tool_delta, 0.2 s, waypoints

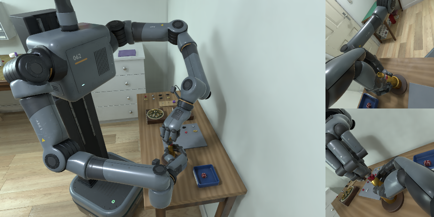R 34 603 530, -28 26 93, 96 0 29, 16, tips 17 29 123, 25 61 124, 6 63 124, -14 43 56. L 31 541 537, 0 100 0, 64 0 77, 21, tips 17 -28 123, 25 -66 124, 6 -65 125, -13 -40 67. Base. Camera 1441, 0 59 81, 100 0 0

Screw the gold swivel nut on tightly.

R499500500500500500486t502532487i499485494m500481491r500500500 L501499499500500502492t500496500i500504500m500505500r500500500
